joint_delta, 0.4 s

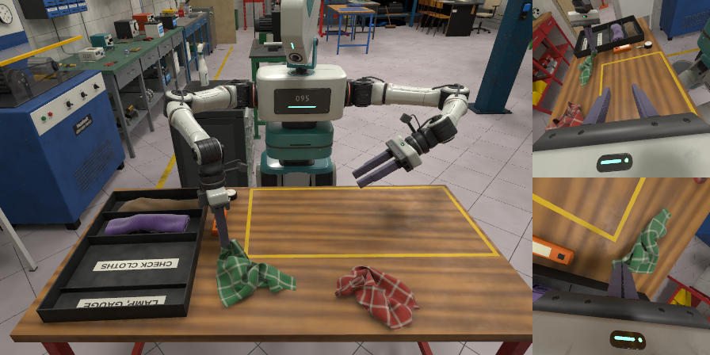R joints 103 36 -108 68 -77 72 -79, 628 -245 909, 20 10 -97, 92 32 22, 2. L joints 98 65 -96 100 -38 60 -71, 468 150 1006, 5 -82 -57, -100 -1 -8, 50. Torso joints 307. Base. Camera 1299 -106 1535, -85 -2 -53, -1 100 -2

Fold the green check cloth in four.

R558548525608478479588501 B500500500
